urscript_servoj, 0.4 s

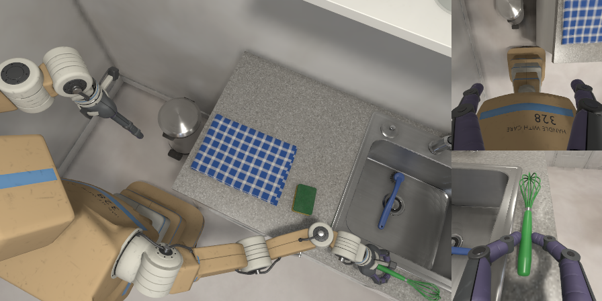R joints 30 40 35 55 38 -51 91, 288 -897 948, 3 -82 -57, -100 -3 0, 10, tips 0 -15 145, 0 12 145. L joints 168 -13 -127 79 -20 81 -55, 284 -14 1244, 0 0 -100, 0 -100 0, 126, tips 0 75 146, 0 -74 147. Torso joints 510. Camera 142 -389 1956, 27 12 -96, 43 -90 1
servoj([0.5277, 0.6988, 0.6155, 0.9685, 0.6700, -0.8857, 1.5796]) # right
rq_move(234) # right
set_thumb([0.000, -0.015, 0.145]) # right
set_index([0.000, 0.012, 0.145]) # right
servoj([2.9255, -0.2329, -2.2189, 1.3853, -0.3419, 1.4214, -0.9672]) # left
rq_move(0) # left
set_thumb([0.000, 0.075, 0.146]) # left
set_index([0.000, -0.074, 0.147]) # left
set_torso([0.510])

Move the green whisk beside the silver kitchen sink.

servoj([0.5268, 0.6845, 0.6307, 0.9321, 0.6486, -0.8389, 1.6006]) # right
rq_move(255) # right
set_thumb([0.000, 0.001, 0.137]) # right
set_index([0.000, -0.011, 0.133]) # right
